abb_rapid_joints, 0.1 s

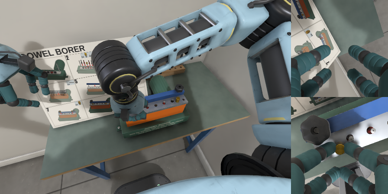R joints 117 25 -97 126 -77 87 29, 334 -41 946, 18 -8 -98, -35 -94 2, 8, tips 19 -11 130, 19 13 130, -19 6 128, -19 -5 128. L joints 110 54 -81 111 -69 108 -146, 403 200 1041, 0 -1 -100, -88 47 -1, 22, tips 19 19 131, 19 -19 131, -19 -19 131, -19 19 131. Torso joints 601. Base. Head -17 52. Camera 125 -21 1294, 59 -18 -79, -29 -96 0
T_ROB_R: MoveAbsJ [116.5,24.9,-96.6,125.7,-77.3,86.6,29.1], vmax, fine, tool0;
T_ROB_R: g_MoveTo 7.6;
T_ROB_R: Set_thumb [19.3,-11.2,130.5];
T_ROB_R: Set_index [18.6,12.6,130.4];
T_ROB_R: Set_middle [-18.6,5.8,127.9];
T_ROB_R: Set_ring [-18.6,-5.2,127.9];
T_ROB_L: MoveAbsJ [109.9,53.7,-80.9,111.3,-69.2,108.1,-145.8], vmax, fine, tool0;
T_ROB_L: g_MoveTo 22.1;
T_ROB_L: Set_thumb [18.9,18.9,130.8];
T_ROB_L: Set_index [18.6,-19.4,131.1];
T_ROB_L: Set_middle [-18.6,-19.3,131.2];
T_ROB_L: Set_ring [-18.6,19.2,131.0];
Set_torso [601.1];
Set_base [0.0,0.0,0.0];
Set_head [-16.9,51.9];

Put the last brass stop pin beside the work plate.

T_ROB_R: MoveAbsJ [116.3,24.8,-97.0,125.9,-77.8,86.2,29.4], vmax, fine, tool0;
T_ROB_R: g_MoveTo 0.0;
T_ROB_R: Set_thumb [19.4,1.2,125.3];
T_ROB_R: Set_index [17.6,-8.4,119.4];
T_ROB_R: Set_middle [-18.6,-6.0,121.3];
T_ROB_R: Set_ring [-18.6,7.0,121.6];
T_ROB_L: g_MoveTo 22.0;
T_ROB_L: Set_index [18.6,-19.2,131.1];
T_ROB_L: Set_middle [-18.6,-19.2,131.3];
T_ROB_L: Set_ring [-18.6,19.6,131.1];
Set_head [-16.8,52.0];
